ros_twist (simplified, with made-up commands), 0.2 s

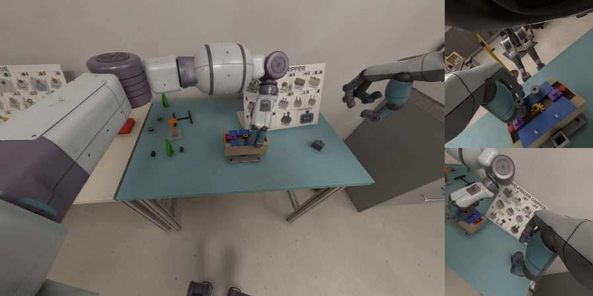R 614 -297 300, 0 0 -100, 90 43 0, 13, tips 24 34 133, 26 82 135, 9 54 93. L 618 -36 129, -3 1 -100, 100 7 -2, 17, tips 22 -38 153, 34 -76 154, 9 -76 154. Base. Head 11 51. Camera 202 14 561, 62 12 -77, 18 -98 0

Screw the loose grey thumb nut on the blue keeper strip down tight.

right_twist: {linear: {x: 0.000, y: 0.000, z: 0.000}, angular: {x: 0.00, y: 0.00, z: 0.00}}
right_gripper: {position: 0.014}
right_thumb: {thumb_x: 0.000, thumb_y: 0.000, thumb_z: 0.000}
right_index: {index_x: 0.000, index_y: 0.000, index_z: 0.000}
right_middle: {middle_x: 0.000, middle_y: 0.000, middle_z: 0.000}
left_twist: {linear: {x: -0.001, y: 0.000, z: -0.004}, angular: {x: 0.00, y: 0.00, z: 0.22}}
left_gripper: {position: 0.018}
left_thumb: {thumb_x: 0.000, thumb_y: 0.020, thumb_z: 0.005}
left_index: {index_x: 0.000, index_y: -0.010, index_z: 0.005}
left_middle: {middle_x: 0.000, middle_y: -0.015, middle_z: 0.005}
cmd_vel: {linear: {x: 0.000, y: 0.000}, angular: {z: 0.00}}
head: {pan: 0.00, tilt: 0.00}
